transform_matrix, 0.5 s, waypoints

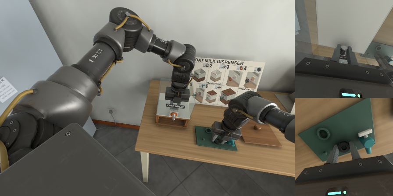R 592 -50 23, 0 -1 -100, 32 -95 1, 34. L 547 205 138, -7 -3 -100, 48 -88 0, 21. Base. Camera 115 50 654, 56 43 -71, 61 -79 0
right matrix: 0.949 0.316 0.004 0.592 0.316 -0.949 -0.010 -0.050 0.000 0.011 -1.000 0.023; gripper: 0.034
left matrix: 0.876 0.478 -0.066 0.547 0.477 -0.878 -0.035 0.205 -0.075 -0.001 -0.997 0.138; gripper: 0.021
base: 0.000 0.000 0.000

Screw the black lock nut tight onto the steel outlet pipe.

right matrix: 0.935 0.349 0.060 0.584 0.346 -0.937 0.055 -0.042 0.076 -0.031 -0.997 0.066; gripper: 0.025
left matrix: 0.875 0.479 -0.068 0.547 0.478 -0.878 -0.036 0.205 -0.076 -0.001 -0.997 0.138; gripper: 0.000
